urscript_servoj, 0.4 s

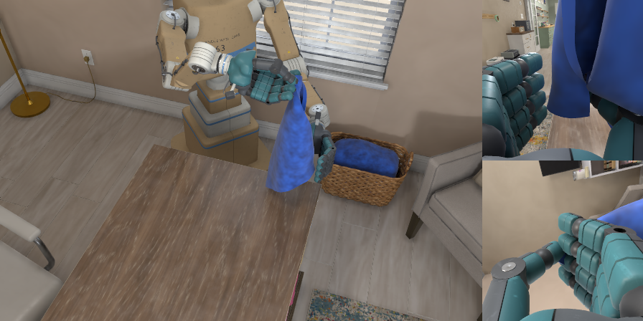R joints 85 35 56 74 -64 164, 837 -141 1323, 69 71 -11, -23 7 -97, 0, tips 0 -11 178, 43 5 183, 14 5 183, -14 5 183, -43 5 183. L joints 67 3 41 84 -27 19, 901 -72 991, 75 -66 2, -66 -75 0, 51, tips 0 40 180, 43 -37 184, 14 -37 184, -14 -37 184, -43 -37 184. Torso joints 367. Camera 1728 -751 2145, -61 31 -73, 45 89 0
servoj([1.4880, 0.6061, 0.9721, 1.2995, -1.1252, 2.8572]) # right
rq_move(255) # right
set_thumb([0.000, -0.011, 0.178]) # right
set_index([0.043, 0.005, 0.183]) # right
set_middle([0.014, 0.005, 0.183]) # right
set_ring([-0.014, 0.005, 0.183]) # right
set_little([-0.043, 0.005, 0.183]) # right
servoj([1.1661, 0.0561, 0.7126, 1.4646, -0.4717, 0.3267]) # left
rq_move(171) # left
set_thumb([0.000, 0.040, 0.180]) # left
set_index([0.043, -0.037, 0.184]) # left
set_middle([0.014, -0.037, 0.184]) # left
set_ring([-0.014, -0.037, 0.184]) # left
set_little([-0.043, -0.037, 0.184]) # left
set_torso([0.367])

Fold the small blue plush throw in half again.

servoj([1.4885, 0.6064, 0.9711, 1.3010, -1.1256, 2.8570]) # right
set_thumb([0.000, 0.010, 0.168]) # right
set_index([0.043, -0.005, 0.179]) # right
set_middle([0.014, -0.005, 0.179]) # right
set_ring([-0.014, -0.005, 0.179]) # right
set_little([-0.043, -0.005, 0.179]) # right
servoj([1.1663, 0.0560, 0.7125, 1.4636, -0.4716, 0.3272]) # left
set_thumb([0.000, 0.040, 0.181]) # left
set_middle([0.014, -0.036, 0.183]) # left
